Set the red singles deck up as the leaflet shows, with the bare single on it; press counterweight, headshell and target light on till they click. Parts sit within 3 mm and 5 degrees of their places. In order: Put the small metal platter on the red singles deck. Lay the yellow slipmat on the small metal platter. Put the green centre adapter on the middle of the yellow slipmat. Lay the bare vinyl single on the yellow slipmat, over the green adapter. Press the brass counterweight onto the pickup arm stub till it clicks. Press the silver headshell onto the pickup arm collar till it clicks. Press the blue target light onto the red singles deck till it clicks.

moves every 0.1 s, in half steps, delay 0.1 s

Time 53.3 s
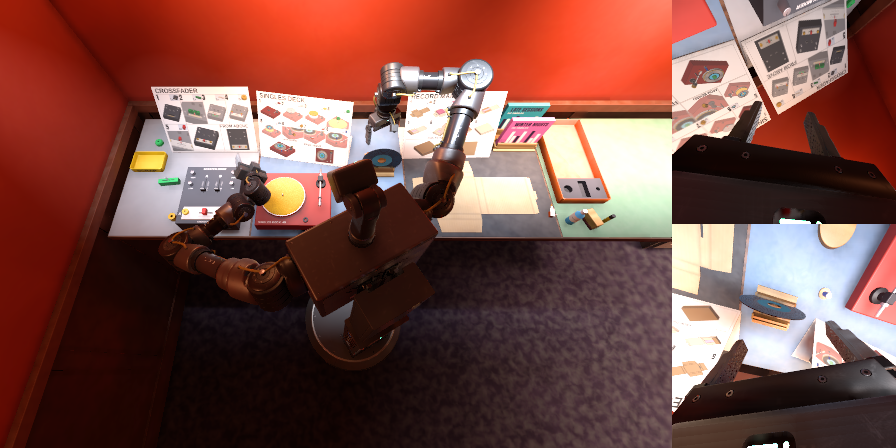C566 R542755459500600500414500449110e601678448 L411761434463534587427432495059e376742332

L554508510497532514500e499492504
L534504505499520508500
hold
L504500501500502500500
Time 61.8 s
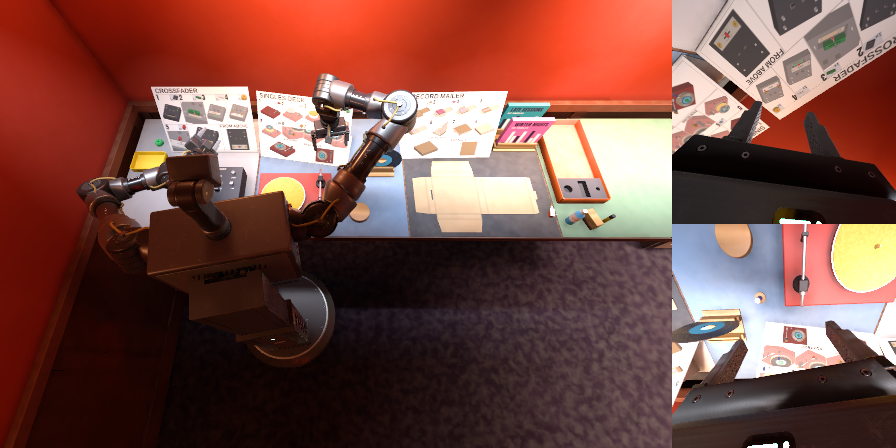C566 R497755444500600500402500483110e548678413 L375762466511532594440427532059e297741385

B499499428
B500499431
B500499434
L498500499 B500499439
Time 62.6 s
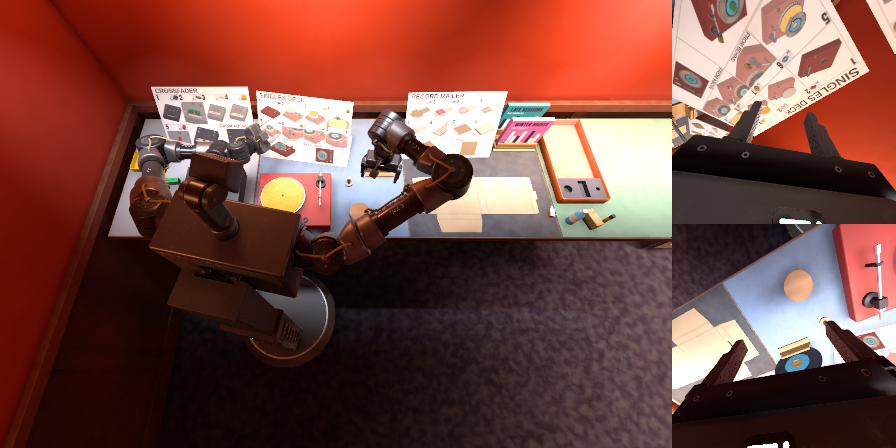C566 R538755411500600500402500520110e576678361 L433762476544532584456427552059e332741430

R497498501 B500499464
L497500501500498500500 B500499468
B499499475
L497500501 B499499480
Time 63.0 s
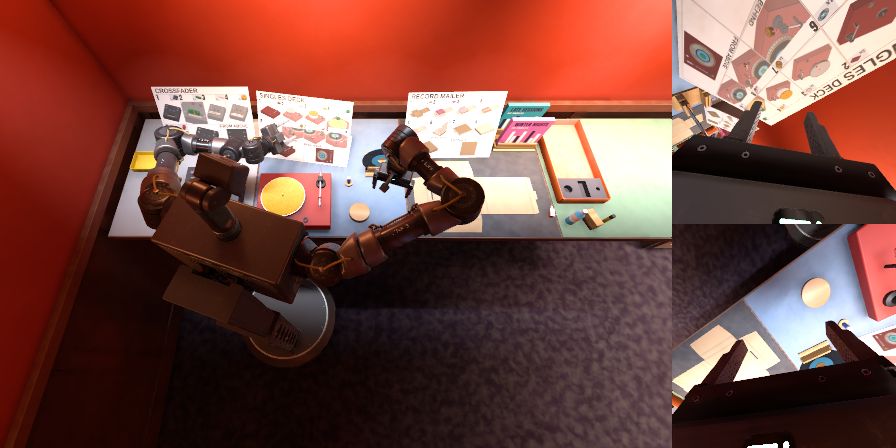C566 R549755396500600500405500532110e579678344 L453762474554532577463427557059e345741440

R498500499 B500499486
R497500501 L496498499 B500499492
hold
hold
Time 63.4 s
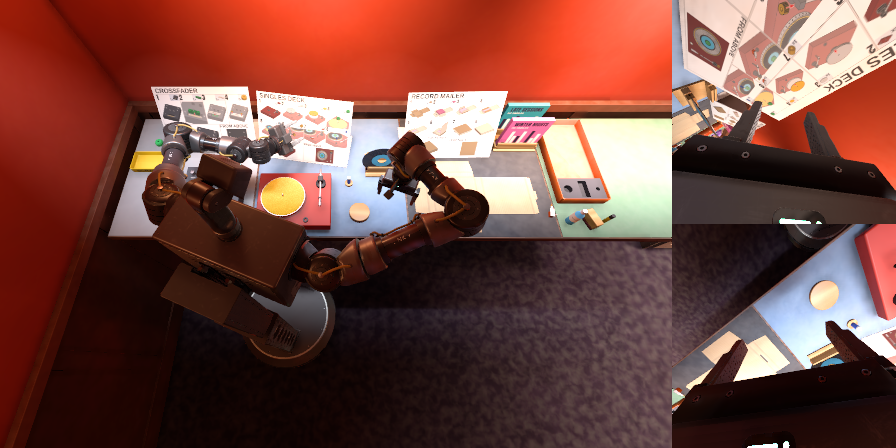C566 R553755390500600500407500536110e580678338 L459762472557532575465427558059e351742443

hold
hold
hold
L500500500
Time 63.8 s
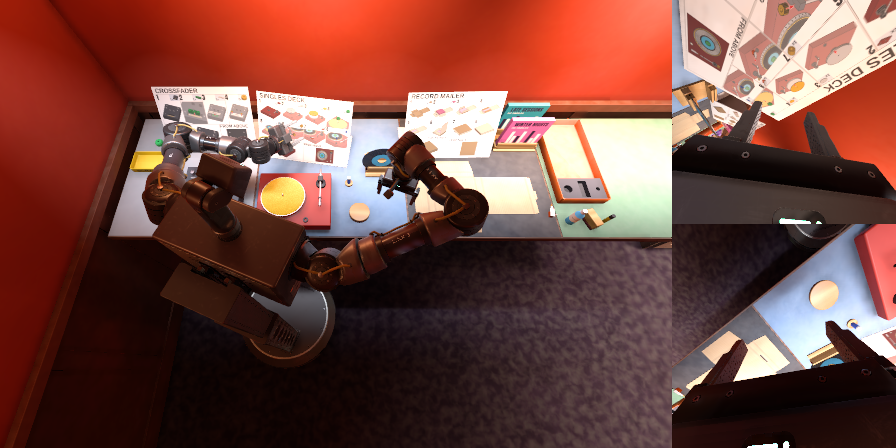C566 R552755391500600500407500536110e580678338 L459762473558532575465427558059e351742443

hold
hold
hold
R508522501508500501500e508506482 B500500500
R516546501516498501500
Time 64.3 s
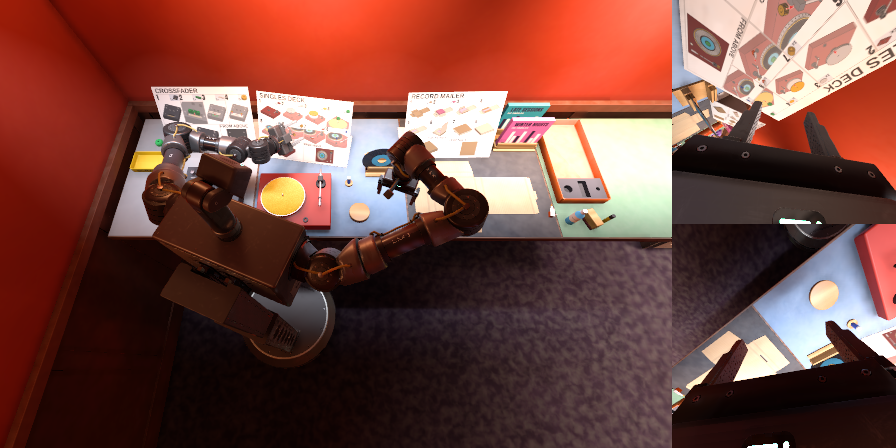C566 R552755391500600500407500536110e580678338 L459762473557532575465427558059e351742443

R520556498518498502500
R518550498518498502500
R516546497516500501500
R511546498517500499500
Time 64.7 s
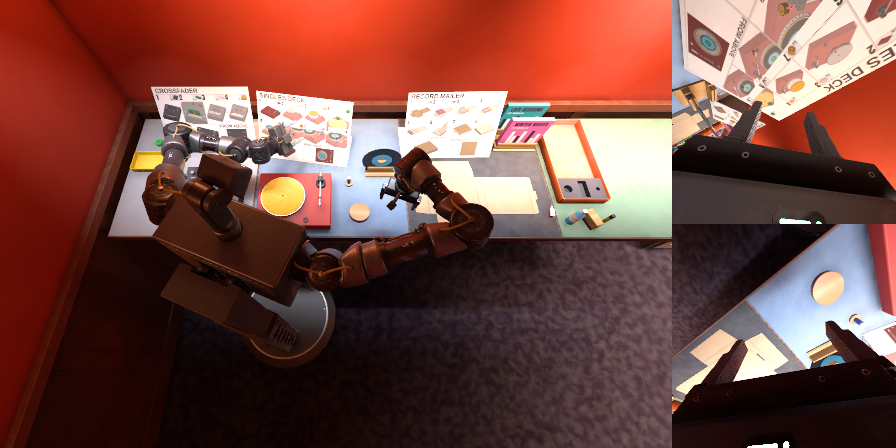C566 R556764391499599511406495535110e584684331 L459762472557533575465427558059e351742443

R510544497517500499500
R510542495519500500500
R511540493519500500500
R508538490518502498500
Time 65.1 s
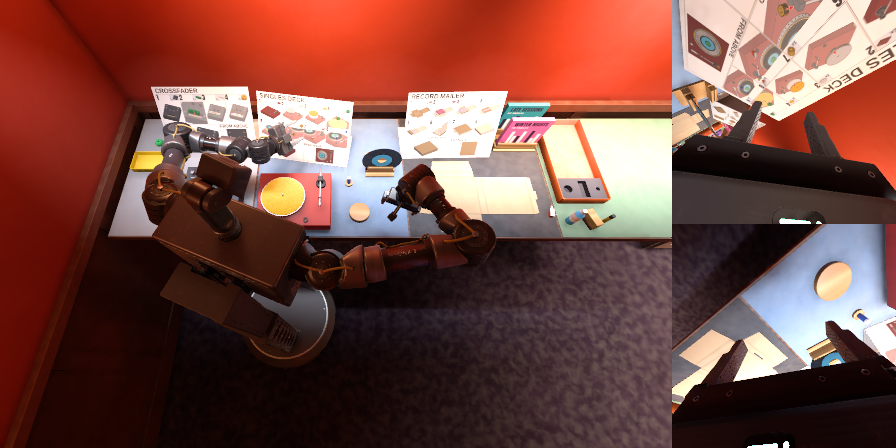C566 R558774390499597524406491534110e588693323 L459762473558533575465427558059e351742443

R506536489516502495500
R504534489515502494500
R503530486513502494500
R503528484511502491500
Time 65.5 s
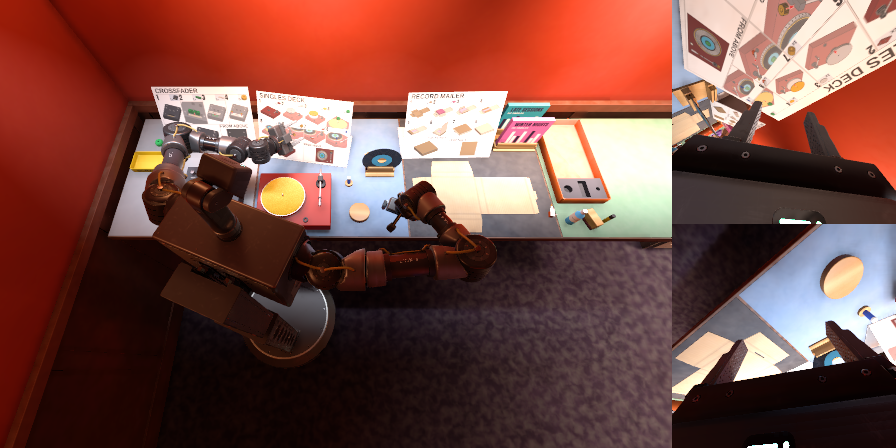C566 R559782388503594534407490534110e589699316 L459762473557533575465427558059e351742443

R503530480510502491500
R503530480508502490500
R503532478504502487500
R505530480503502486500
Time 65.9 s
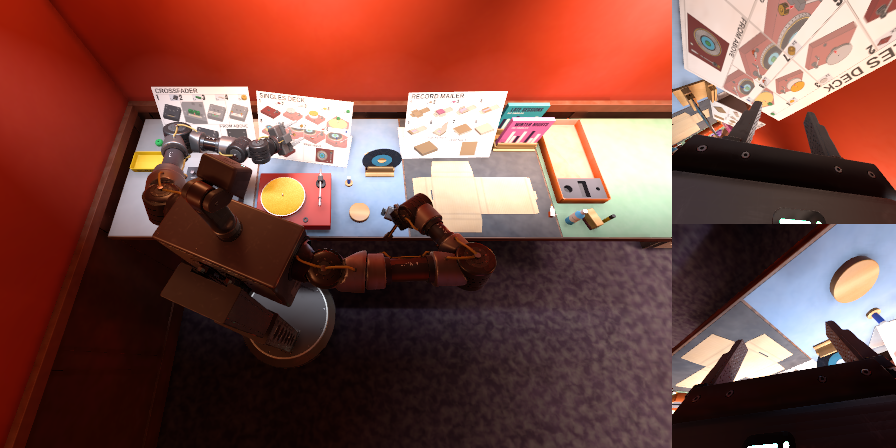C566 R560788384510591539407495535110e590704312 L459762472557532575465427558059e351742443

R502520488501502490500
R501508496499502496500
hold
hold
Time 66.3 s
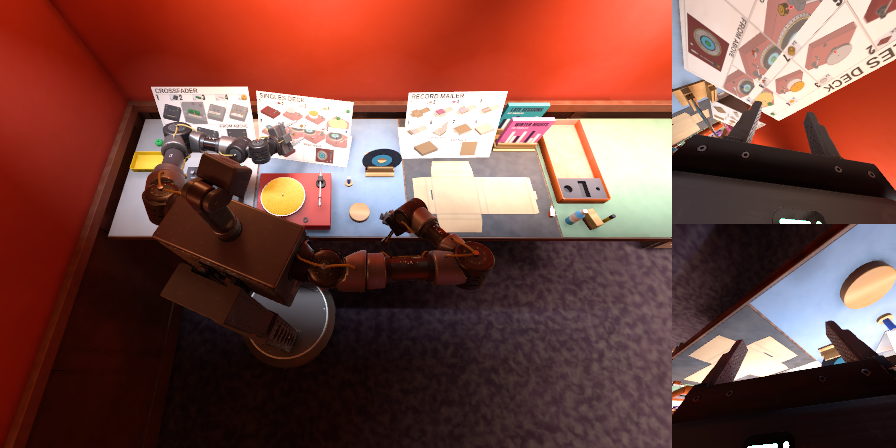C566 R560791382515591540407500536110e590706313 L459762473557533575465427558059e351742443

hold
B500500496
B500500484
B500500467
R501500496 L505498497 B500500452
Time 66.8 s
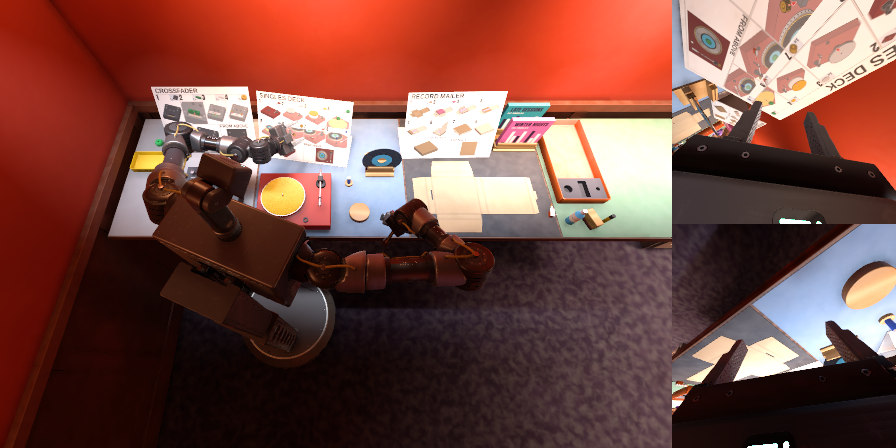C566 R561791380516591539407500538110e590706310 L462762472559532574466427559059e353742444

R504500495 B500500440
B500500433
R501500496 L501500498 B500500430
L500500500 B500500433
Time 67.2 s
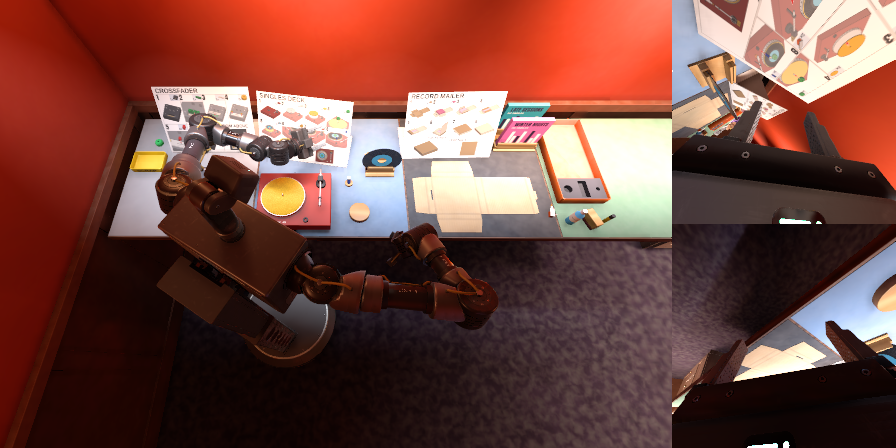C566 R570791357522591536415500553110e586706283 L487762464570533563476427564059e375742455

B499500441
R497498501 B499500454
B499500469
R499498504 L495500503 B499500485
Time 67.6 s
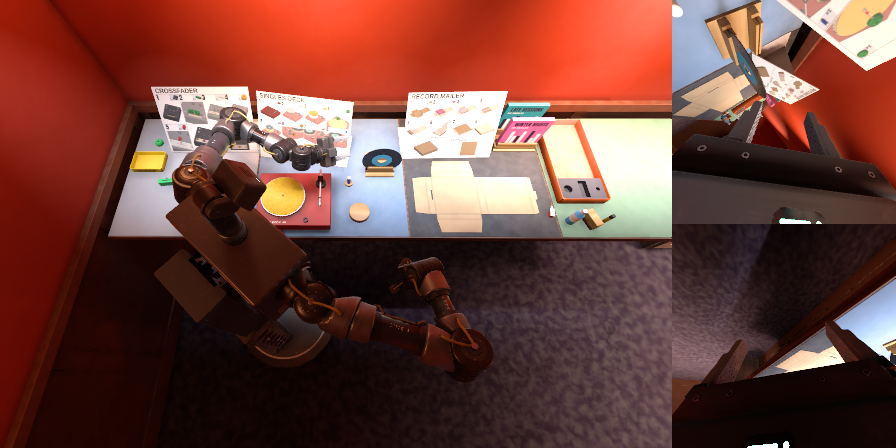C566 R575791333528591532425500566110e578706256 L510762453579533551487427567059e400742462

R499500508e501492509 B492500497
R498500506 B478500501
B462500499
B451500495
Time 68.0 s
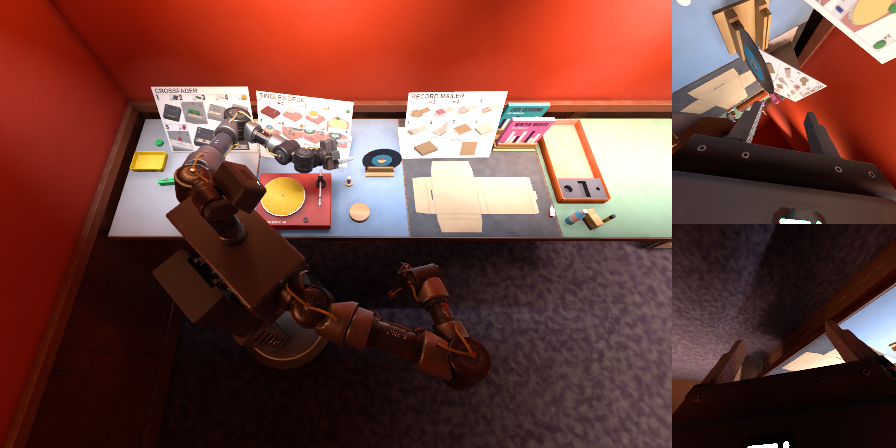C566 R573792327528591530426500568110e575705252 L512763449581533549489427567059e400742460

B445501495
L496496494 B446501495
B453501497
B466501499
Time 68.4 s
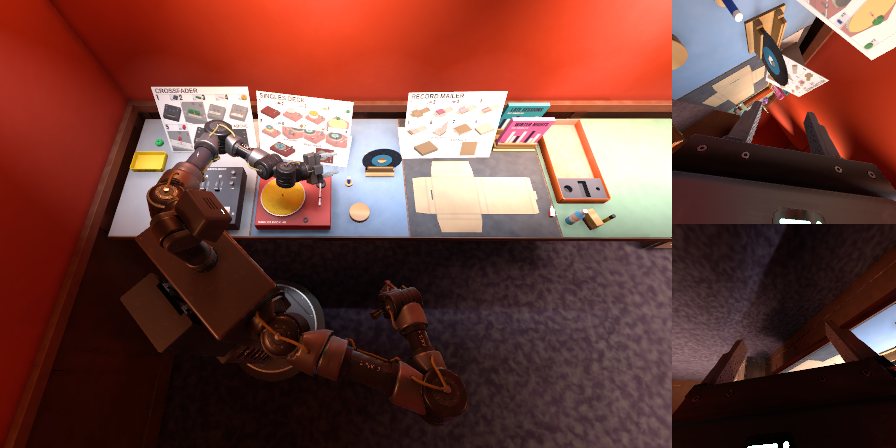C566 R559791311529591531427500568110e559705234 L499761432581532548489427567059e386742444

B483501499
B495501507
L507504504 B500501524
R504502506 L503504505 B501500544
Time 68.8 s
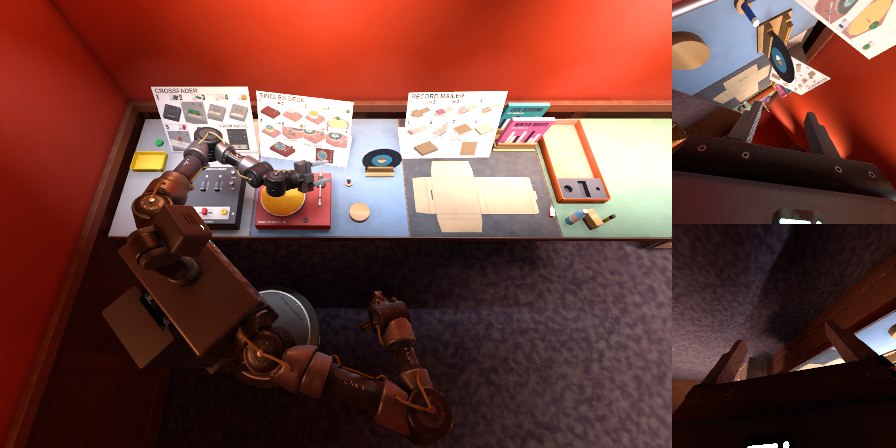C566 R551790301530590531428500569110e553705227 L491761423582532548490427567059e380742437

R496498505 L492498504 B501500557
B500500562
B500500558
L501500498 B500500546
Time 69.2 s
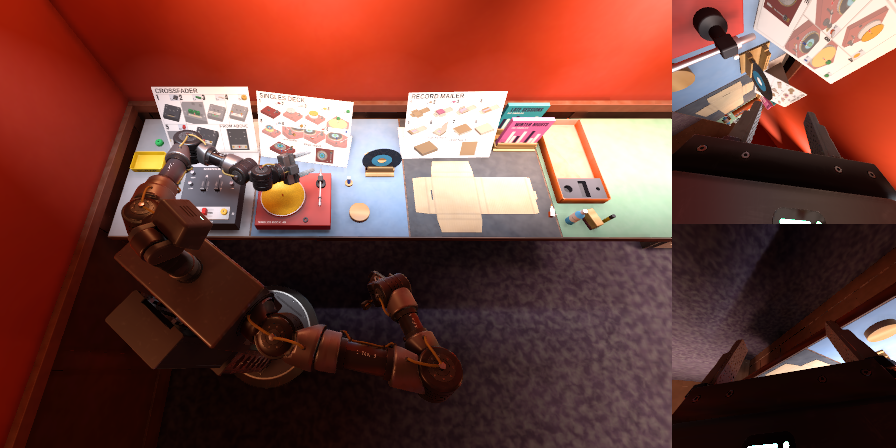C566 R548791324524591535418500557110e561705251 L470762436573532560480427565059e358742432

B500500530
R503500497 L505500497
R502498494 L505498497
hold
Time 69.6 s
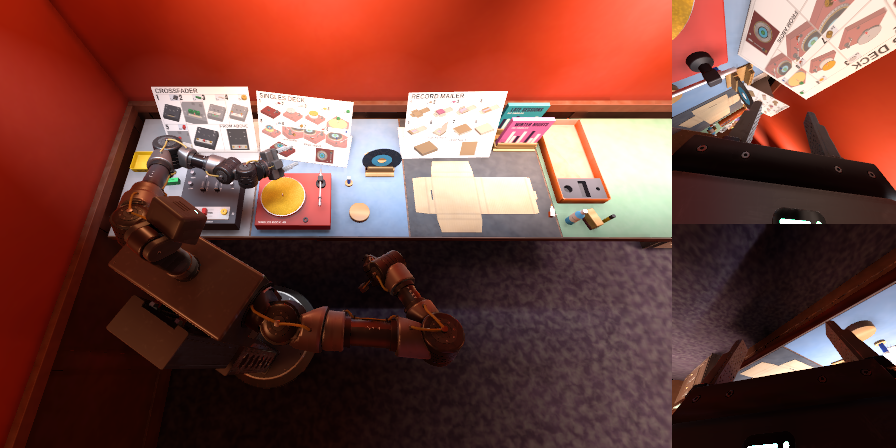C566 R544791338521591536413500549110e564705266 L456762441567533566474427563059e345742427

hold
R499500502
hold
hold
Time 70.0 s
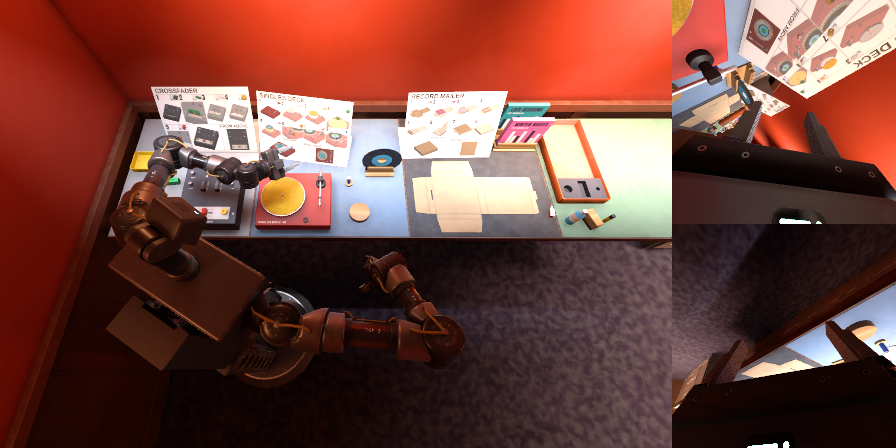C566 R545791337521591537413500549110e564705265 L457762441568532566474427563059e346742427

hold
R511500493
R522502486
R527502484
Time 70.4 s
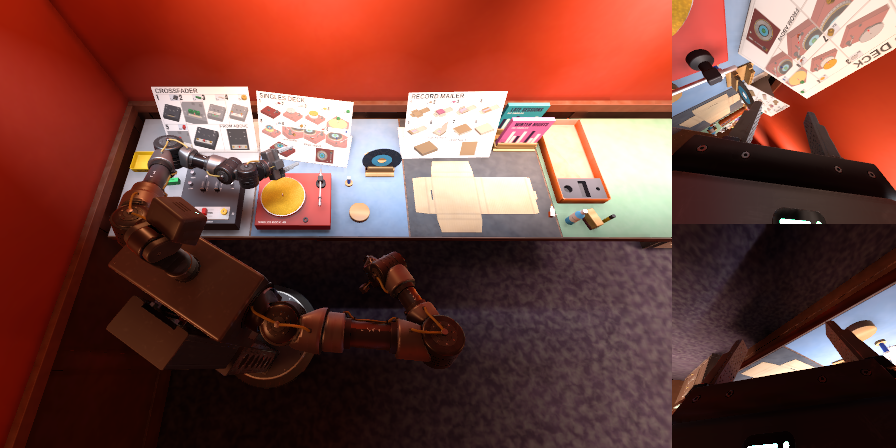C566 R545791337521591537413500549110e564705264 L457762441568532566474427563059e346742427

R527500484
R526500486
R525500487
R525500487
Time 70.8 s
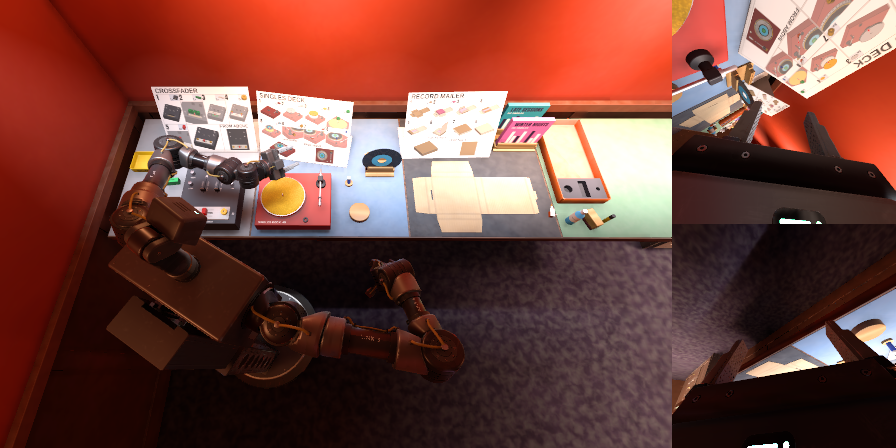C566 R551791333521591537413500549110e563707256 L457762441568532566474427563059e346742427

R526498486
R526498486
R524498485
R516498491
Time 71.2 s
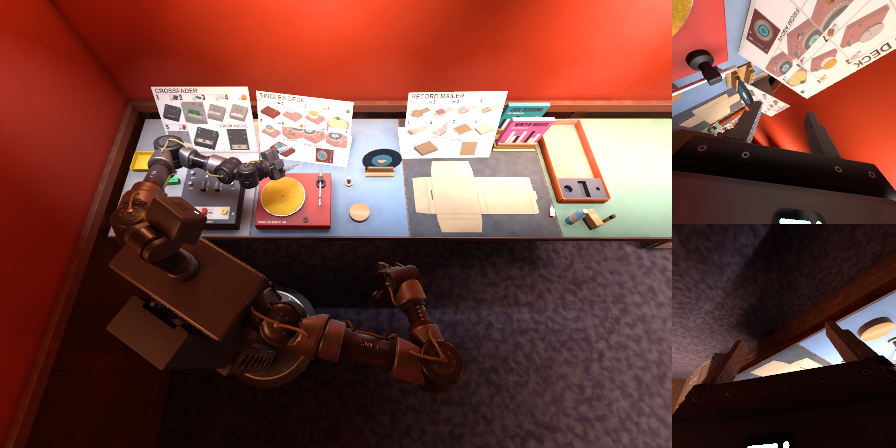C566 R556791331521591537413500549110e561708250 L457762441568532566474427563059e346742427

hold
hold
hold
R500500500
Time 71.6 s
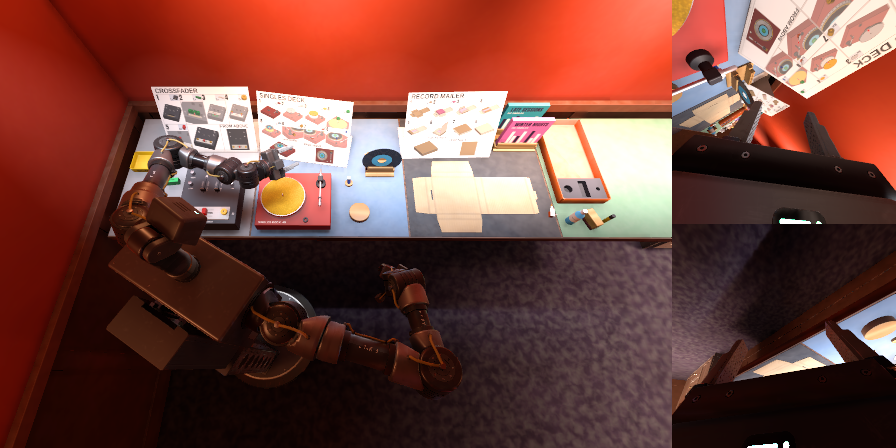C566 R558791329521591537413500549110e561708248 L457762441568532566474427563059e346742427

B500500501
B503500508
B507500521
R499500504 L499502504 B513500536
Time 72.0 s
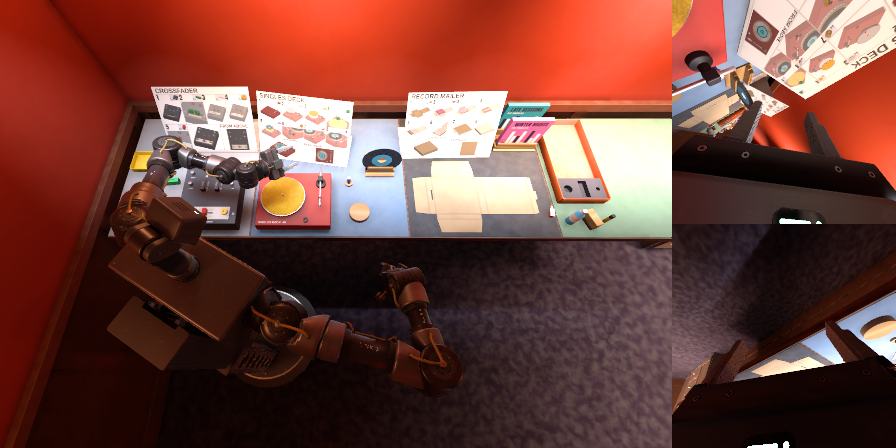C566 R558791332520591537412500548110e561708249 L456761442567532567473427562059e345742427

L497504508 B518501550
R497500508 L496504507 B522501561
R498500506 B524502569
B526502572
